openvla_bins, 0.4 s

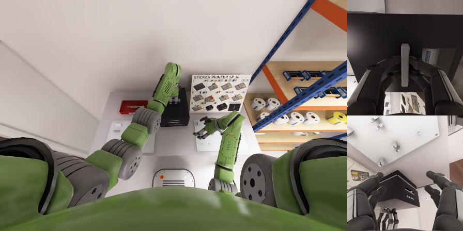R 172 84 747, -41 24 88, -50 75 -43, 92, tips 18 -54 146, 18 54 147, -18 54 147, -18 -54 147. L -4 -110 832, 0 50 87, -5 -87 50, 9, tips 19 12 146, 18 -13 146, -18 -12 145, -18 13 146. Base. Head 0 60. Camera 827, 0 -50 -87

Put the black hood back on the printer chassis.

128 128 128 128 128 128 187 128 128 128 128 128 128 128 128 128 128 128 128 128 129 130 128 128 128 0 128 128 128 128 128 128 128 128 128 128 128 128 128 128 128 128 128
